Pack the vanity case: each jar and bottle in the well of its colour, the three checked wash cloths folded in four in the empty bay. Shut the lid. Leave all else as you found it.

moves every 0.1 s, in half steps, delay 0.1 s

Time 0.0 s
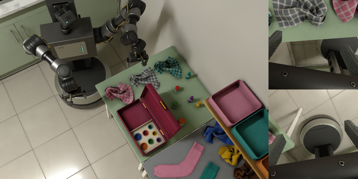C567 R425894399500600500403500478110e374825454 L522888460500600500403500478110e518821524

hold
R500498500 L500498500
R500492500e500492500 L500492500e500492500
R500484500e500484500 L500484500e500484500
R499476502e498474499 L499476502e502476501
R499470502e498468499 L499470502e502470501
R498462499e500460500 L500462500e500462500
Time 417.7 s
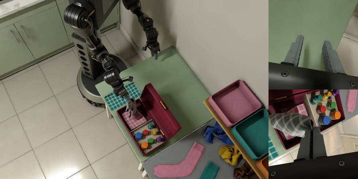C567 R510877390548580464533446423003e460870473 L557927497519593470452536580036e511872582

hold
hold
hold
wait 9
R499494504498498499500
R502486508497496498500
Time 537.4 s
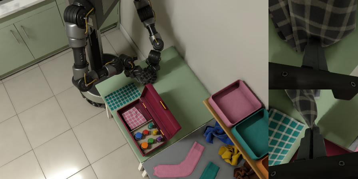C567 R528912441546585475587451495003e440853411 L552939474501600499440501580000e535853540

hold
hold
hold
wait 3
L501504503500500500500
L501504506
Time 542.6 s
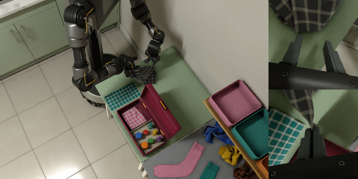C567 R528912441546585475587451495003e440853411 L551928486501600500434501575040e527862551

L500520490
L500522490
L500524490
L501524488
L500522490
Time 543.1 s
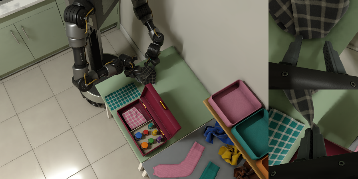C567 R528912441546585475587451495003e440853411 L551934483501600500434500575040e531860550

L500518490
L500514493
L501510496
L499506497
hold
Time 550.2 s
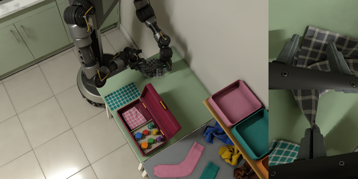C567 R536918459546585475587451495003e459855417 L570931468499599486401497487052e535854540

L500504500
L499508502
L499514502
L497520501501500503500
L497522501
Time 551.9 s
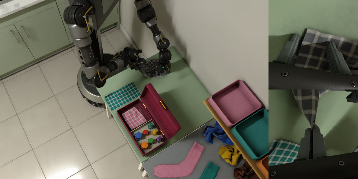C567 R536918459546585475587451495003e459855417 L569940468498599486401496487052e537850536

L500504500500500500507
hold
hold
L500504500499500502494
hold
hold
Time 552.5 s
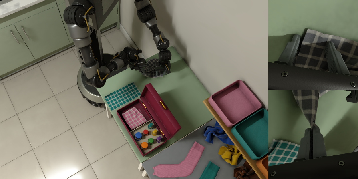C567 R536918459546585475587451495003e459855417 L569940468498599486401496487048e537850536

hold
hold
L497504501499502502494
hold
L497502501501500503494
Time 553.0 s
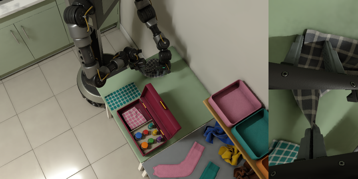C567 R536918459546585475587451495003e459855417 L569940468498599486401496487036e537850536

hold
hold
hold
L496502499500500500493
hold
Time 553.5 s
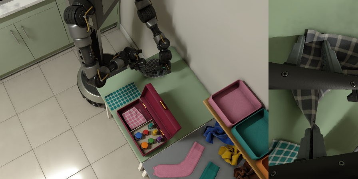C567 R536918459546585475587451495003e459855417 L569940468498599486401496487031e537850536

hold
hold
hold
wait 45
L502502501500500500494
hold
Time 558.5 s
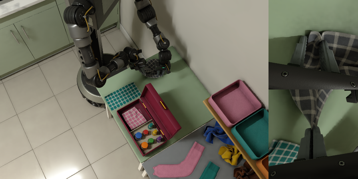C567 R536918459546585475587451495003e459855417 L569940468498599486401496487024e537850536

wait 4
L500502500500500500494
hold
hold
hold
L501502503500500500497
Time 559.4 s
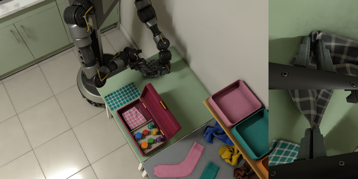C567 R536918459546585475587451495003e459855417 L568940468497599486401496487013e537850535

hold
hold
L502504501
L502504501500500500497
hold
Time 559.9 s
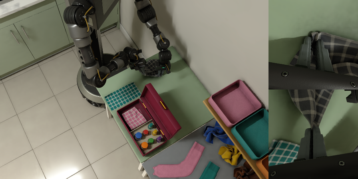C567 R536918459546585475587451495003e459855417 L568940468497599486401495487010e537850535

L501504503500500500503
hold
L502504504500500500495
hold
hold
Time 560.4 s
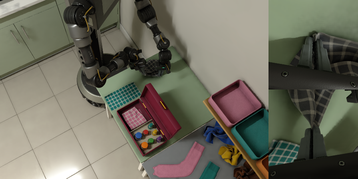C567 R536918459546585475587451495003e459855417 L568940468497599486401495487006e537850536

hold
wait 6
L501502503
hold
L502500501
L502496501
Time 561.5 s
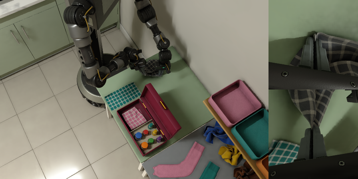C567 R536918459546585475587451495003e459855417 L568940468497599485401495487003e537850536

L501492503501498498500
L502488504499498497500
L501482506499498497500
L503478507498498496500
L502476508498498496500
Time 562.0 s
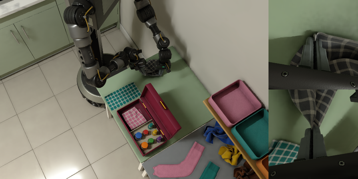C567 R536918459546585475587451495003e459855417 L569937469498599485401496486003e536853539

L502474508498498496500
L502476508498498496500
L501482506498498496500
L501488506499498497500
L501492503
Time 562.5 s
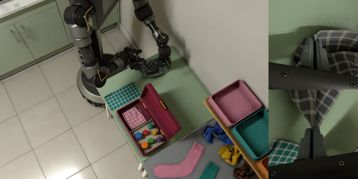C567 R536918459546585475587451495003e459855417 L569931471502599484401499484003e533857545

hold
hold
hold
R500496500 L502494501498500499500
R500492500 L501486503495500497500
R498486499500498500500 L503478507495498494500
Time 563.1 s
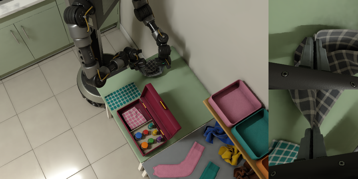C567 R536918459546585475587451495003e459855417 L569930471503599483401500484003e532858545

R496482499498496499500 L503470509494498491500
R496476499499494497500 L505456511491498489500
R497470498499494497500 L505450511488498486500
R498466496499494497500 L505442513486498485500
R498464499499494497500 L507440515486500485500
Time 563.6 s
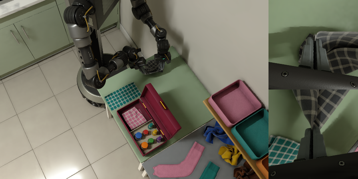C567 R536912458549584476586450498003e458853414 L570920473512596476402507482003e528863553

R498460499499494497500 L506440516488500486500
R497458501497492498500 L504440515488498486500
R498454499495492497500 L504440512486496488500
R500450500493492495500 L504440512485496490500
R497448501492492497500 L503440514485494490500
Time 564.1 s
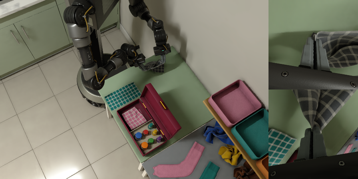C567 R536902458553582478585447505003e457851411 L571905477523591465404516479003e523867562

R499444502492492497500 L501438516485494490500
R497446505492492497500 L501438516484494491500
R498444503491492496500 L503438514484494491500
R499444502491492496500 L503440514487494491500
R499448502492492497500 L505442513487494491500
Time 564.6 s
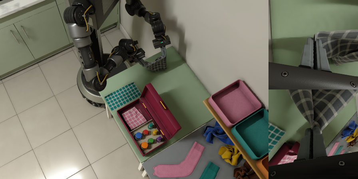C567 R536888459558578477582444515003e460847407 L571889480531583453406520473003e517869566

R499454502494494498500 L504450512489494492500
R497464501494496498500e509494497 L503458509492496494500
R497476501496498499500e511492495 L504470508493496495500
R498484499497498501500e507496497 L505482506
Re500502500 L507492505
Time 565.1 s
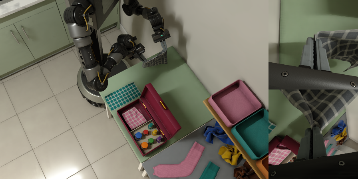C567 R536877460561576477579443523003e463845406 L570877482537576447408523469003e512870567

hold
L505498503
hold
hold
hold
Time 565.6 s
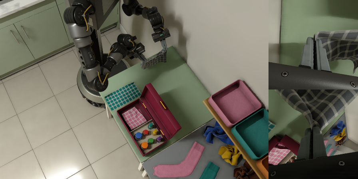C567 R536876460561576478579443524003e463845406 L570876482538576447408523468003e512870566

hold
hold
hold
hold
hold
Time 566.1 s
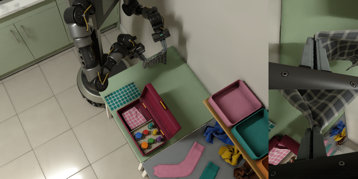C567 R536876460561576478579443524003e463845406 L570876482538576447408523468003e512870566

hold
hold
hold
hold
hold
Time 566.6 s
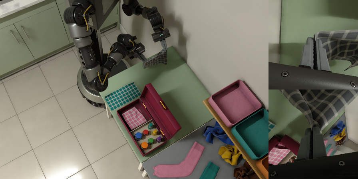C567 R536876460561576478579443524003e463845406 L570876482538576447408523468003e512870566

hold
hold
hold
hold
hold
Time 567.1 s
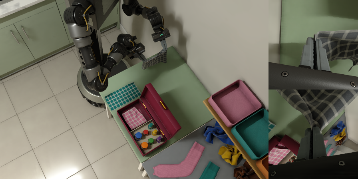C567 R536876460561576478579443524003e463845406 L570876482538576447408523468003e512870566

hold
hold
hold
hold
hold
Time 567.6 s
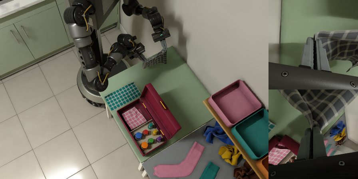C567 R536876460561576478579443524003e463845406 L570876482538576447408523468003e512870566

hold
hold
hold
hold
hold
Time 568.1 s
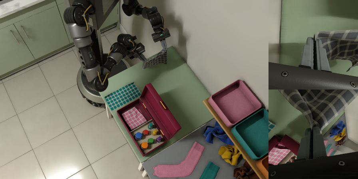C567 R536876460561576478579443524003e463845406 L570876482538576447408523468003e512870566

hold
hold
hold
hold
hold
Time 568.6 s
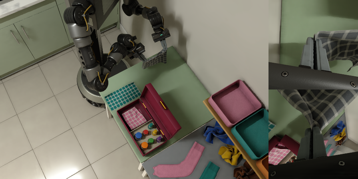C567 R536876460561576478579443524003e463845406 L570876482538576447408523468003e512870566

hold
hold
hold
R497502498497500501500
R497502498496496502500 L505500503501500498500
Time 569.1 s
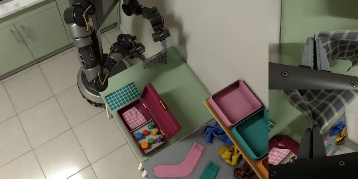C567 R536876460561576478579443524003e463845406 L570876482538576447408523468003e512870566

R497502498494492505500 L505502503502502497500
R496506499492490509500 L505502503503506495500
R496506502488486511500 L505502503505508493500
R496506502485482511500 L502504504507508493500
R497504501482478512500 L504504505508510491500
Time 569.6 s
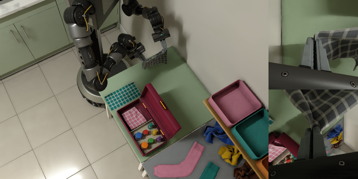C567 R535877460559577478579450536003e461847408 L570877483537576446407527474003e511870566

R498504499480476511500 L505504503507510493500
R497506501480476511500 L502504501506510492500
R496504499480476508500 L502504501506510492500
R497504501480476508500 L502504504506512492500
R500504500478474507500 L502504501506512492500
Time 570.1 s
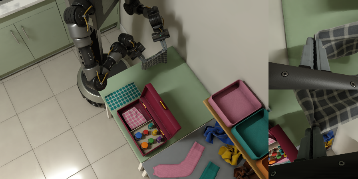C567 R535877460558578477572464559003e461849409 L570878483538576447408535485003e514870569

R499506502479474505500 L502502501507510490500
R499504502481474504500 L502504501506510492500
R500502500483478503500 L502504501505510493500
R499502502484482501500 L502502501505508493500
R499502502490488500500 L502500501502506494500
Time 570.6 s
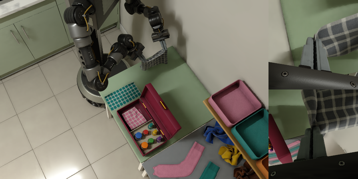C567 R535878460560576477558478578003e462846407 L570878483538576447409542495003e516870570

R500500500494492501500
hold
L502500501501500498500
R497502501
hold
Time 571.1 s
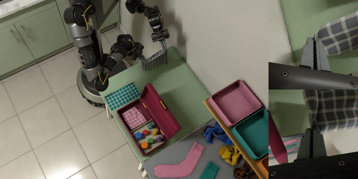C567 R535878460561576477554481582003e463845406 L570878483538575446410544498003e518870572

hold
hold
L502500501
hold
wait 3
R501504498 L504504498
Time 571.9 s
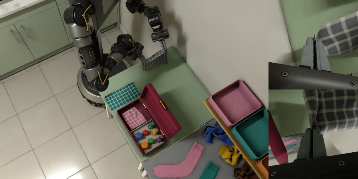C567 R535878460561576477554481582003e463845406 L570878483538575446410544498003e518870572

R501508496499500502500 L505508496501498503500
R504516491 L508516491
R506524487501500503500 L509522487499498504500
R511532481 L514530483501498506500
R512536479502500504500 L516536480500496507500
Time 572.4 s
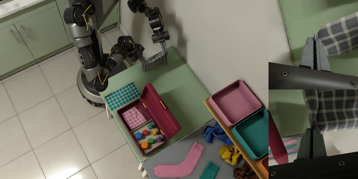C567 R536881459561576477554481582003e462845406 L571881481538576447410542497003e522869573

R515538474502502504500 L519538477500494507500
R514542473502504504500 L520540475500494507500
R518538471501504503500 L518538474500496507500
R516538470503504502500 L521538473500496507500
R516538470503506502500 L519536472498494506500
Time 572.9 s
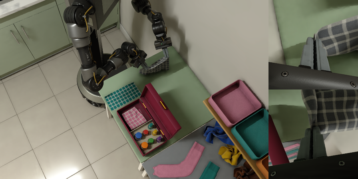C567 R540890453558578477556482581003e455850409 L575891475534578448407536493003e528867572

R517538468503508502500 L521536470498494506500
R517538468503508502500e479526534 L519538472499494504500
R516540470504508501500e480524532 L521538470499494504500
R518538471503508499500e491514520 L521538473499494504500
R516538470503506499500e499510516 L521536473499494504500
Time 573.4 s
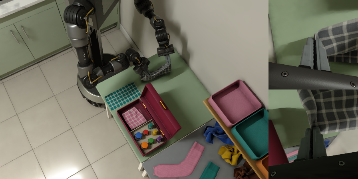C567 R545900445555580477561480577003e447858418 L580901468532580449406531489003e533865566

R517538468502506501500e502506511 L518538474499494504500
R516540470503506502500 L519538472499492504500
R517540473504508501500 L519538472499492504500
R517540473503508499500 L518538474499494504500
R515540471503508499500 L517538475498494503500
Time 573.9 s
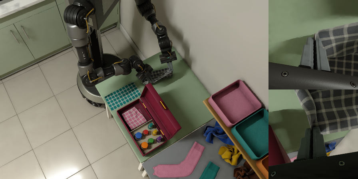C567 R549910438554581476565478573003e448860422 L584911460531581450405526483003e536861558

R514542473 L517540475498494503500
R513542475502506501500 L516540477498496503500
R513540478500506500500 L514538480499496502500
R509542480504506501500 L513534482499496502500
R509548480509504501500 L513530482
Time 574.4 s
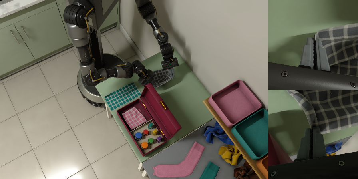C567 R553918432553580471569479569003e452860423 L588920454531581450405523479003e538857549

R510536478 L510522485501498503500
R509528480513502502500 L507516490
R509516480516506501500 L505508493500498500500
hold
R507510483 L502502497
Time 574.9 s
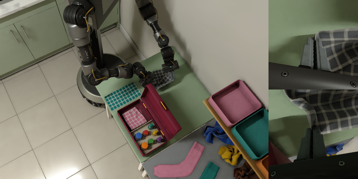C567 R554924431553579469569481570003e454860424 L590925452531581450405522478003e539854543

hold
hold
hold
hold
hold
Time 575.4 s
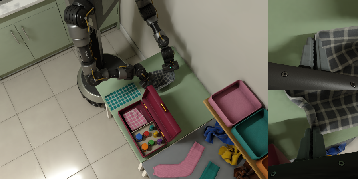C567 R555924429553580471570478568003e454860424 L590925451531581450405522477003e539854543

R499506497 L502500501
R498506499 L499502504
R497506505 L496502509
R495504511 L495500514
R492502519 L494498520
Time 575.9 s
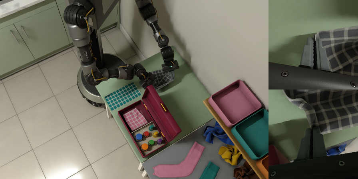C567 R555925430553580472570477567003e453861425 L589925453531581450405522477003e539855545

R487500525 L493498524
R488498528 L491498528
R487498525 L489496526
R491498520 L491498523
R493498517 L495498518
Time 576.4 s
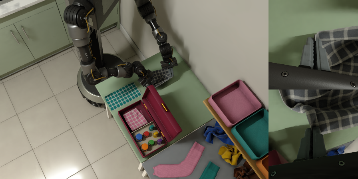C567 R552924436552581474570476567003e452862426 L587925459531581450405522477003e536859552

R496498512 L498498513
R497500508 L499500509
R498500503
hold
hold
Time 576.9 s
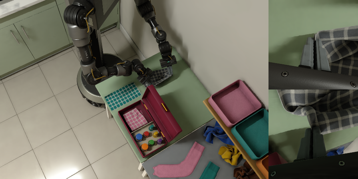C567 R551924439552581474570476567003e452862426 L586924462531581450405522477003e535861556

hold
R500502500500502500500 L503502499
R503504499501504498500 L504504501
R506508499501506498500 L508508498
R509510497502506497514 L511510498498500499514
R512516496503508495504 L515514496497500498504
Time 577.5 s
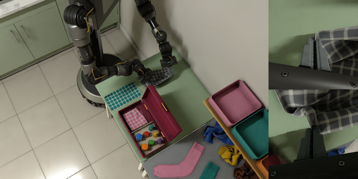C567 R552925439553581473572475565003e453862427 L587926461531581450405522477003e536860555

R515516496503512495512 L514518497497500498508
R514512500503512495500 L512514496499502497500
R510504502505512496525 L510506500499502497515
R504494505507514497500 L505494503501504498500
R497484508509514497535 L499484509504504498509
